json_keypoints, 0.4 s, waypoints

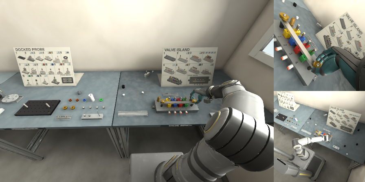R 413 -211 82, 1 0 -100, 97 23 1, 24, tips 13 21 105, 17 58 105, 3 58 105. Base. Camera 21 156 552, 72 -2 -69, -3 -100 0
{"arm": {"points": [412.4, -210.9, 202.0, 391.9, -215.7, 81.8, 434.3, -205.8, 82.1], "thumb": [13.1, 21.3, 104.8], "index": [17.4, 57.5, 105.4], "middle": [3.2, 57.5, 105.2]}, "base": [0.0, 0.0, 0.000]}

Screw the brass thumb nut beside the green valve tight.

{"arm": {"points": [412.5, -211.0, 201.9, 401.9, -213.3, 81.8, 424.5, -208.1, 81.9], "thumb": [14.1, 37.6, 100.7], "index": [17.5, 47.0, 102.9], "middle": [3.6, 51.1, 103.7]}}
